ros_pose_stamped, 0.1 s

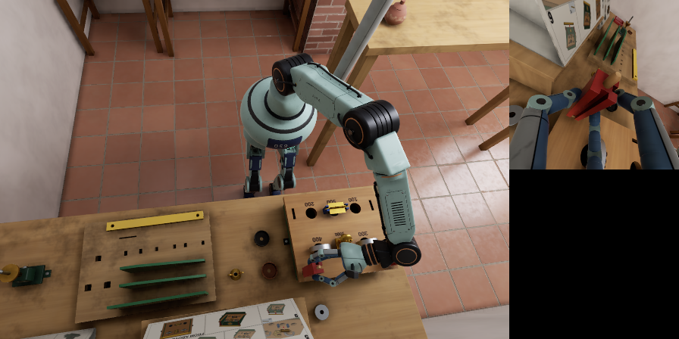R 593 -23 992, 2 -85 -52, -100 -3 0, 31, tips 0 -29 147, 18 11 145, -17 11 145. Base. Camera 664 -277 1870, -42 12 -90, 13 99 7
pose: {position: {x: 0.5926, y: -0.0228, z: 0.9921}, orientation: {x: 0.626, y: -0.608, z: 0.350, w: 0.341}}
gripper: {position: 0.0310}
thumb: {thumb_x: 0.0000, thumb_y: -0.0293, thumb_z: 0.1470}
index: {index_x: 0.0181, index_y: 0.0112, index_z: 0.1446}
middle: {middle_x: -0.0168, middle_y: 0.0109, middle_z: 0.1446}
base: {forward: 0.0000, left: 0.0000, turn_left: 0.000}

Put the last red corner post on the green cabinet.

pose: {position: {x: 0.5925, y: -0.0228, z: 0.9871}, orientation: {x: 0.626, y: -0.608, z: 0.350, w: 0.341}}
gripper: {position: 0.0160}
thumb: {thumb_x: 0.0000, thumb_y: -0.0113, thumb_z: 0.1400}
index: {index_x: 0.0169, index_y: 0.0003, index_z: 0.1421}
middle: {middle_x: -0.0183, middle_y: 0.0009, middle_z: 0.1431}
base: {forward: 0.0000, left: -0.0001, turn_left: 0.000}
